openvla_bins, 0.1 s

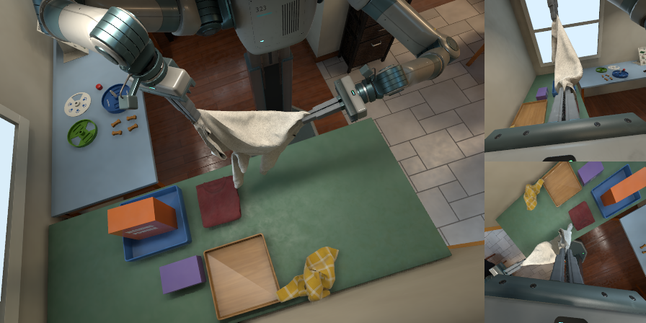R -124 -118 670, 29 33 90, -87 -29 39, 5. L 197 -135 836, -88 37 30, -23 -89 40, 3. Base. Camera 1244, -16 -37 -91

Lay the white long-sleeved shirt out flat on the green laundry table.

126 132 136 129 130 127 14 130 126 125 131 138 123 6 128 128 128
